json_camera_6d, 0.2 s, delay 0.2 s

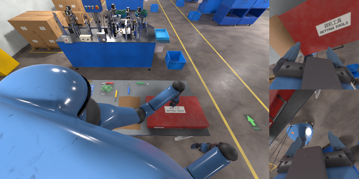R 464 439 635, 0 57 82, 85 44 -30, 94. L 280 109 757, 0 57 82, 85 44 -30, 94. Base. Head 32 55. Camera 1760, 0 -57 -82
{"right": {"position": [0.464, 0.439, 0.635], "rotation": [0.531, -0.694, 0.486, 0.847, 0.435, -0.304], "gripper": 0.094}, "left": {"position": [0.280, 0.109, 0.757], "rotation": [0.531, -0.694, 0.486, 0.847, 0.435, -0.304], "gripper": 0.094}, "base": [0.000, 0.000, 0.000], "head": [0.560, 0.960]}

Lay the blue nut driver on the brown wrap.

{"right": {"position": [0.466, 0.441, 0.635], "rotation": [0.531, -0.694, 0.486, 0.847, 0.436, -0.302], "gripper": 0.094}, "left": {"position": [0.282, 0.111, 0.756], "rotation": [0.531, -0.695, 0.485, 0.847, 0.437, -0.302], "gripper": 0.094}, "base": [0.012, 0.026, -0.052], "head": [0.560, 0.960]}
